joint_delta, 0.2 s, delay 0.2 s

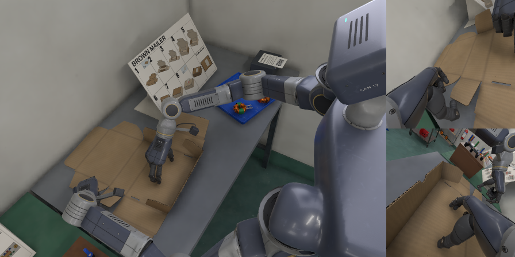R joints 17 65 -79 61 93 -63 -57, 527 26 16, 1 2 -100, -1 100 2, 89, tips 15 -6 124, 24 98 126, 7 98 125, -10 40 66, -22 39 59. L joints 33 54 -44 54 64 -64 -44, 657 231 35, 9 -8 -99, -75 65 -12, 29, tips 16 -16 107, 16 -77 108, 6 -44 75, -10 -40 66, -21 -39 59. Torso joints 559. Base. Camera 105 477 922, 35 -56 -75, -88 -47 -6

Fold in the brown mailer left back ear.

R487491493475496505492498t500509501i500500500m497513501r500500500l500500500 L491500497510493500524499t507499499i500501500m500500500l500500499 T499 B500500500
